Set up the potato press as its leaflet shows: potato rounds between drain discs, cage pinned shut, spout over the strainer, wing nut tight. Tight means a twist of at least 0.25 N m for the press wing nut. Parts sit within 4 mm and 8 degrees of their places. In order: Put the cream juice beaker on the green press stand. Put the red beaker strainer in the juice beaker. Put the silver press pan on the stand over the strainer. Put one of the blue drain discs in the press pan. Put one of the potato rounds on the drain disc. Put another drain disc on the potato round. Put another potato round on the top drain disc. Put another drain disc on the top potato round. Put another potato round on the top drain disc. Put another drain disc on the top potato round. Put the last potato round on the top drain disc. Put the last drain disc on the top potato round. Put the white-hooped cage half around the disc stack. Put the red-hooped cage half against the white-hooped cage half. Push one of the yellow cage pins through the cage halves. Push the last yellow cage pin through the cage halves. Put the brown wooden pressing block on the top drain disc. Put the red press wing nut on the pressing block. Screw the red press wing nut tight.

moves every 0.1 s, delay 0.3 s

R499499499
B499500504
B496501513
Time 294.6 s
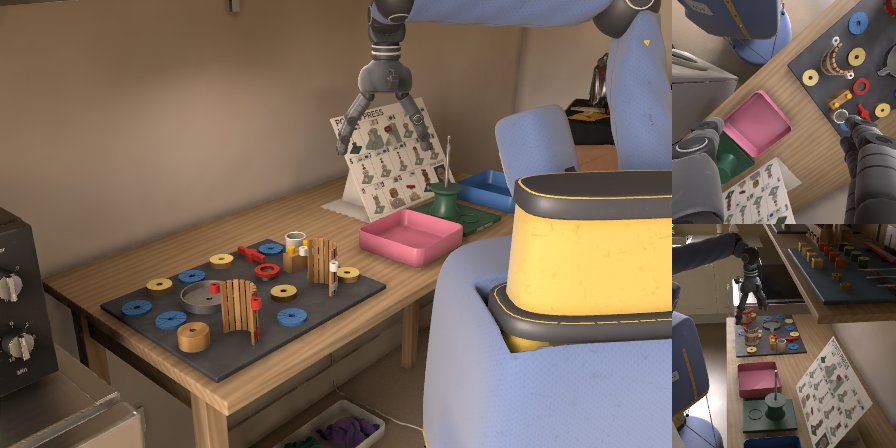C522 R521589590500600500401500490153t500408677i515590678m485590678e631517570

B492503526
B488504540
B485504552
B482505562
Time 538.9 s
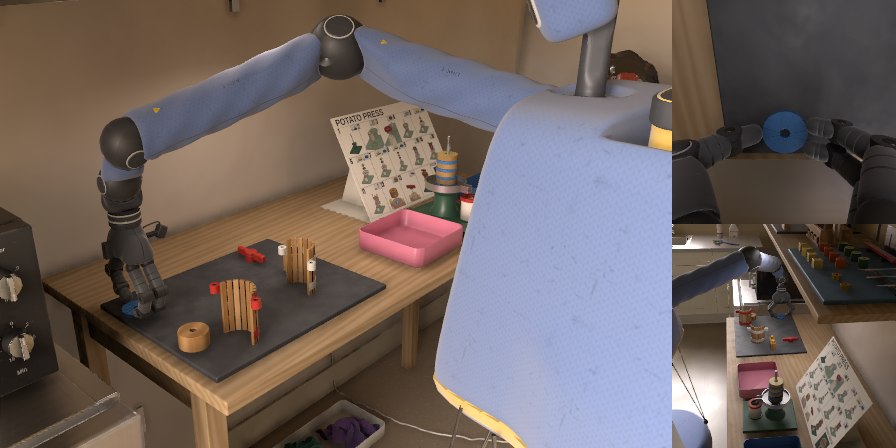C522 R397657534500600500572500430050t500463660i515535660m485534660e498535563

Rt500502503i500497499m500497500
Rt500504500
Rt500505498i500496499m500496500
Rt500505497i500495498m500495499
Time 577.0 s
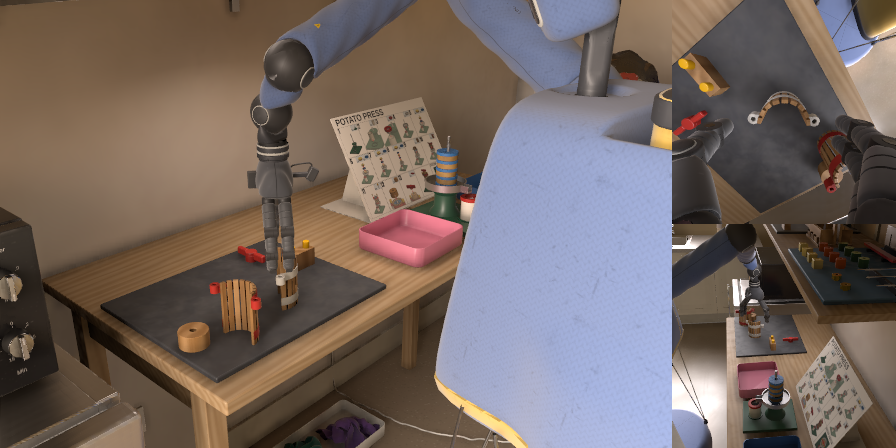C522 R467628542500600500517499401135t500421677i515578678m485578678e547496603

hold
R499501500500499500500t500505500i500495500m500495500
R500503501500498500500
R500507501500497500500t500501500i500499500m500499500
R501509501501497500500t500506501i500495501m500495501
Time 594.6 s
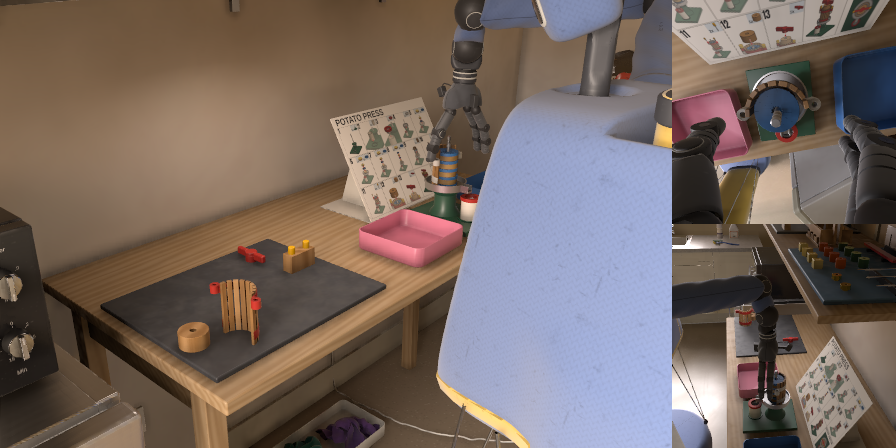C522 R576611663498600502584501554153t500410677i515589678m485588678e680515630

R472497456498511499500e479485503
R467500457499512499500e475485505
R467500458499512500500e473486505
R468499458499512500500e473487504
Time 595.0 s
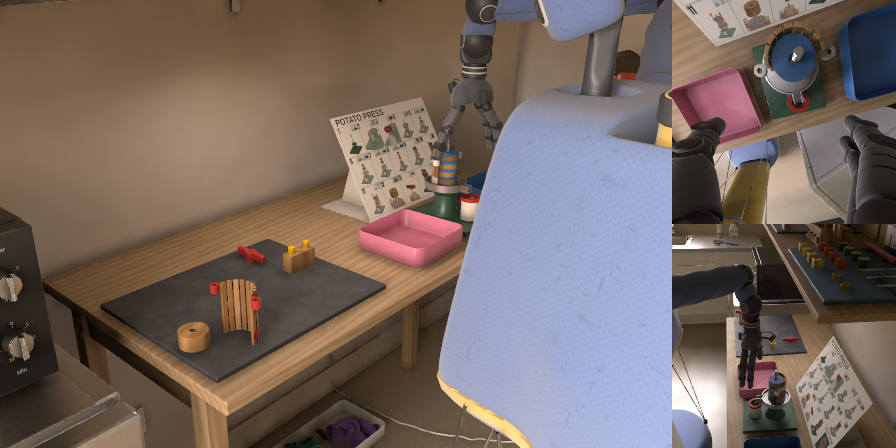C522 R577607645499600501590500544153t500410677i515589678m485588678e684512627

R467500458499511501500e471487504
R466500458499511501500e468487504
R464500459499511501500e464487505
R462501460499511501500e461488504
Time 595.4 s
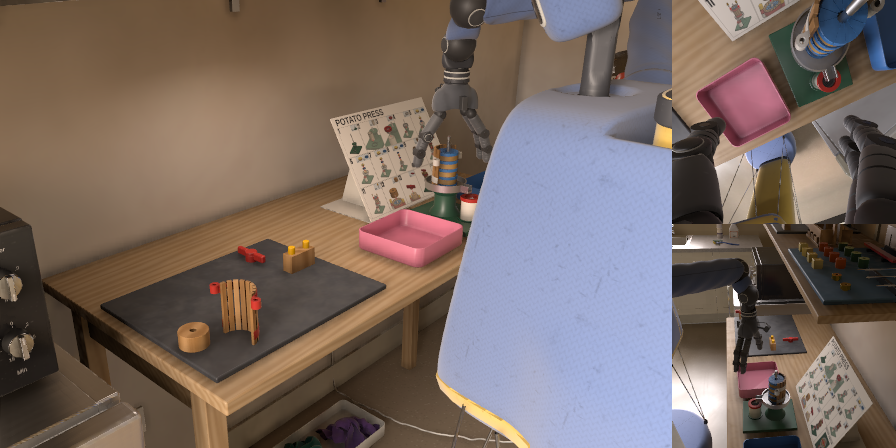C522 R564607629500600501596499528153t500410677i515589678m485588678e672504628

R461502460499511501500e458488503
R463502460499511501500e458489502
R465502458499511501500e458490501
R466502458499510501500e458492500
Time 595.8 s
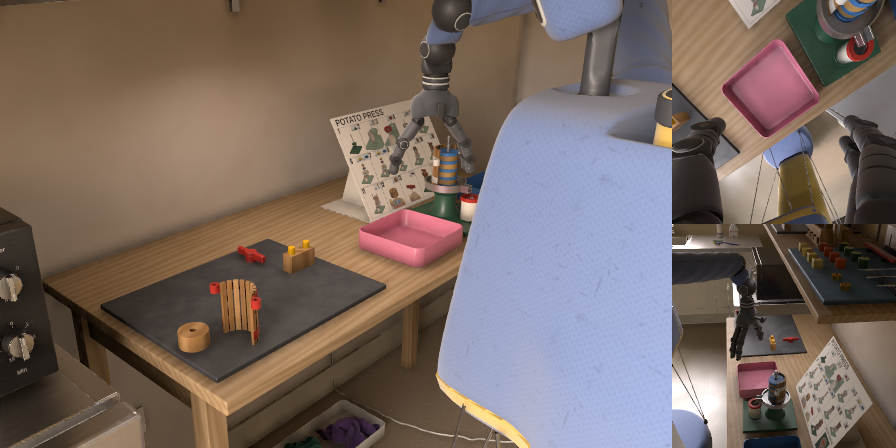C522 R549608613500600501599500512153t500410677i515589678m485588678e656496628

R465504459499510501500e456494500
R464504461499511501500e454495499
R464503461499511500500e453495497
R464501461499511500500e454495495
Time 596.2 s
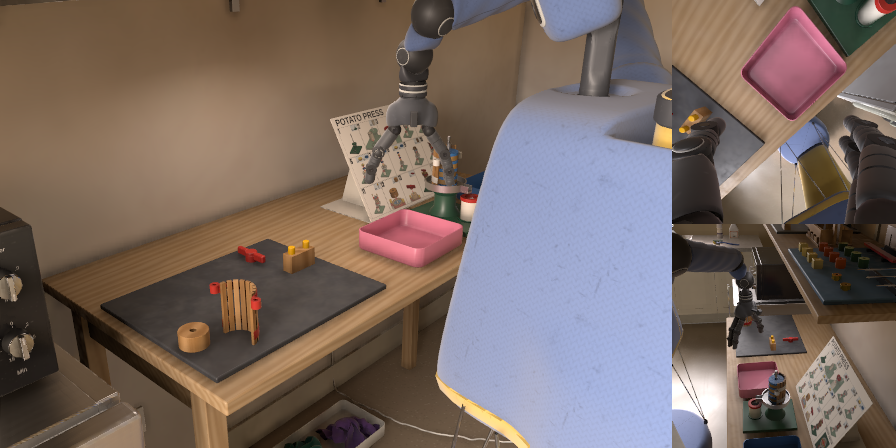C522 R535609596500600501600500497153t500410677i515589678m485588678e637490627

R463501460499511501500e454496493
R463501460499511501500e452497492
R463504460499511501500e451500491
R463506461499511501500e451502490
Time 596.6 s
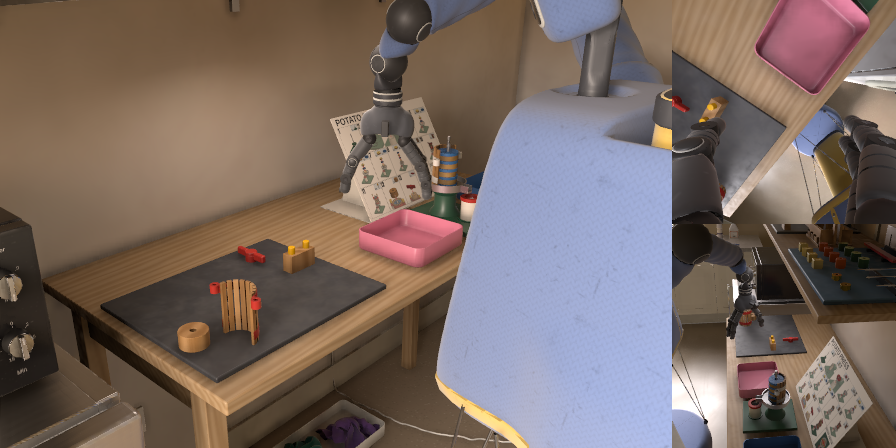C522 R521611581501600501598500481153t500410677i515589678m485588678e616486624

R464506461499511501500e451503488
R464504460499510501500e452503486
R464503460500510501500
R464504459500511501500
